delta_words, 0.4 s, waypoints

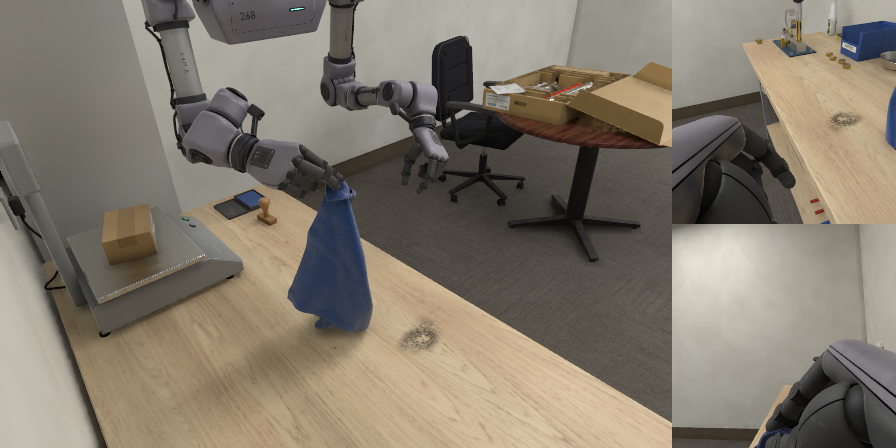R -28 318 683, 79 60 12, 43 -41 -81, 2, tips 14 38 125, 21 53 126, 5 57 124, -12 43 56, -28 40 51. L 154 487 990, -43 87 -25, -60 -6 80, 24, tips 15 -19 124, 23 -74 126, 5 -43 75, -11 -40 66, -27 -38 60. Base. Camera 649, -4 51 86, 100 7 0

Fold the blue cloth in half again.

R right 8 up 80 near 18 tipnear 2 ccw 1 tipright 3 close 2t502515495i499489496m500498499 L right 0
